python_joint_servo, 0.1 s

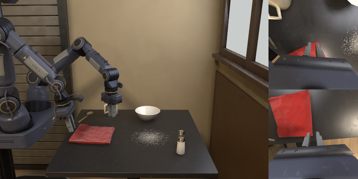R joints -26 11 -30 130 -18 30 13, 364 -228 831, 19 8 -98, -6 -99 -9, 20. L joints -12 58 24 74 -41 68 -75, 531 -10 813, 0 0 -100, 83 -56 0, 16. Torso joints 412. Camera 687 -1366 1365, -2 96 -29, 100 2 -1
right.servo_j([-0.446, 0.193, -0.531, 2.265, -0.321, 0.517, 0.235])
right.gripper.move(0.020)
left.servo_j([-0.208, 1.005, 0.418, 1.288, -0.722, 1.186, -1.315])
left.gripper.move(0.016)
torso.move(0.412)

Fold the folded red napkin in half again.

left.servo_j([-0.238, 1.019, 0.379, 1.279, -0.696, 1.166, -1.146])
